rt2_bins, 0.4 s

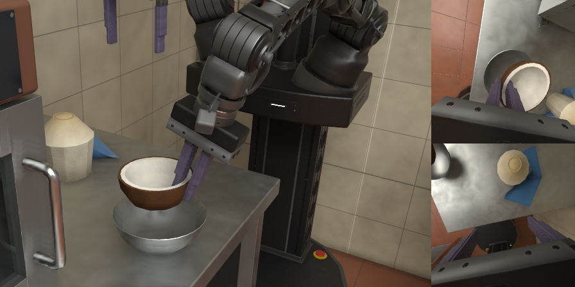R 418 -197 265, 0 0 -100, 0 -100 0, 110. L 685 79 120, 0 -30 -95, 0 -95 30, 13. Camera 1314 420 532, -83 -38 -42, -44 90 6

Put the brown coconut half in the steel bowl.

0 128 128 128 128 128 128 0 128 128 91 127 128 128 255
